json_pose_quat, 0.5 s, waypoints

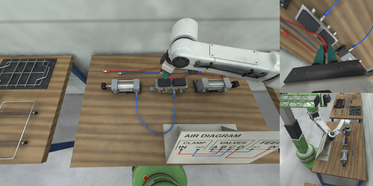R 772 61 1024, 1 0 -100, -83 56 0, 14. Base. Head 0 69. Camera 498 195 1474, 36 0 -93, 0 -100 0
{"arm": {"position": [0.772, 0.061, 1.024], "rotation": [0.003, -0.470, 0.883, -0.001], "gripper": 0.014}, "base": [0.000, 0.000, 0.000], "head": [0.000, 1.201]}

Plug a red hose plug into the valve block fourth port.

{"arm": {"position": [0.691, -0.008, 1.015], "rotation": [-0.002, -0.198, 0.980, 0.000], "gripper": 0.000}}
